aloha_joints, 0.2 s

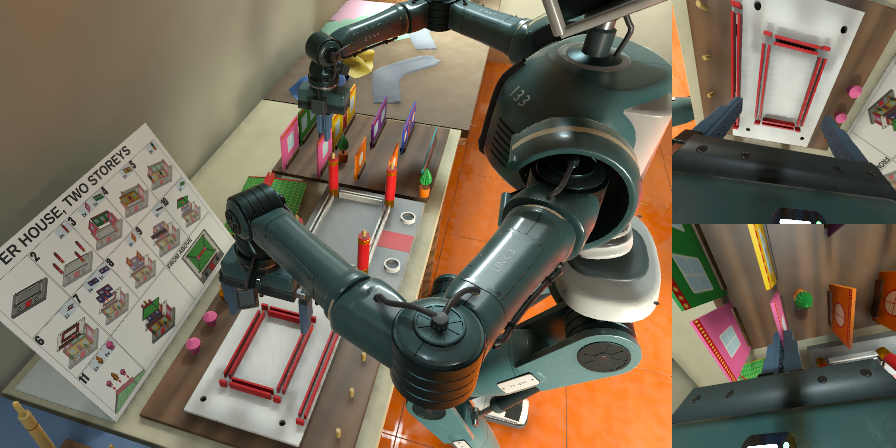R joints 93 38 -99 87 -87 82 -41, 520 -194 89, 0 0 -100, -100 0 0, 3. L joints 87 71 -89 106 -91 89 -57, 428 362 104, 0 0 -100, 100 -2 0, 110. Torso joints 302. Base. Camera 170 835 749, 23 -72 -65, -95 -30 0
[1.513, 1.239, -1.546, 1.842, -1.594, 1.548, -0.992, 1.00, 1.617, 0.661, -1.735, 1.511, -1.526, 1.434, -0.721, 0.02, 0.302, 0.000, 0.000, 0.000]

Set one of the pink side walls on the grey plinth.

[1.468, 1.243, -1.562, 1.813, -1.624, 1.491, -1.007, 1.00, 1.617, 0.661, -1.735, 1.511, -1.527, 1.433, -0.721, 0.00, 0.302, 0.000, 0.000, 0.000]
